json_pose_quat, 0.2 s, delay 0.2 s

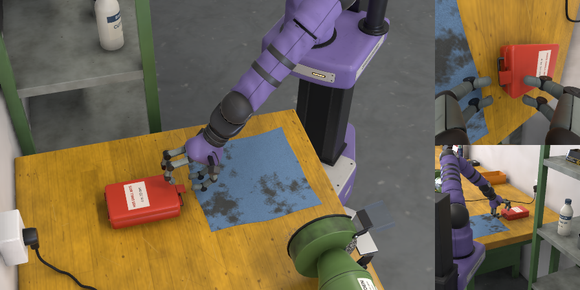R 682 -38 48, 40 -40 -82, 58 -58 57, 48, tips 18 -32 131, 18 32 131, -18 32 131, -18 -32 131. Camera 1510 580 1201, -60 -37 -71, -52 86 -1
{"arm": {"position": [0.682, -0.038, 0.048], "rotation": [0.272, 0.882, 0.367, 0.116], "gripper": 0.048, "thumb": [0.018, -0.032, 0.131], "index": [0.018, 0.032, 0.131], "middle": [-0.018, 0.032, 0.131], "ring": [-0.018, -0.032, 0.131]}}

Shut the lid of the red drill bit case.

{"arm": {"position": [0.691, -0.048, 0.067], "rotation": [0.273, 0.882, 0.367, 0.115], "index": [0.018, 0.033, 0.131], "middle": [-0.018, 0.033, 0.131]}}
